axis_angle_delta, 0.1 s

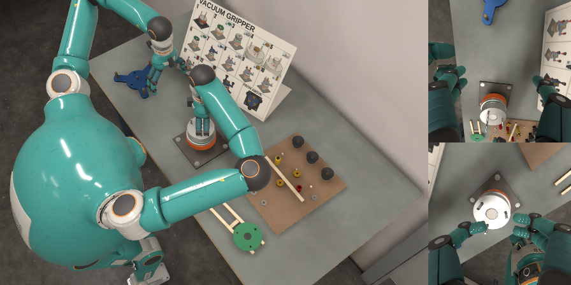R 396 -17 166, -1 3 -100, -51 -86 -2, 41, tips 0 -30 130, 12 28 131, -12 29 130. L 379 194 172, 0 0 -100, 98 17 0, 116, tips 0 67 145, 12 -66 147, -12 -66 146. Base. Camera 63 -672 1284, 25 44 -86, 87 -50 0

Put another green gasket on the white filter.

right position: -0.5 -3.9 -0.4; rotation: -0.07 0.04 -1.00 6.5; gripper: 4.1; thumb: 0.0 0.0 0.0; index: 0.0 0.0 0.0; middle: 0.0 0.0 0.0
left position: 0.0 0.0 0.0; gripper: 11.6; thumb: 0.0 0.0 0.0; index: 0.0 0.0 0.0; middle: 0.0 0.0 0.1
base: 0.0 0.0 0.0
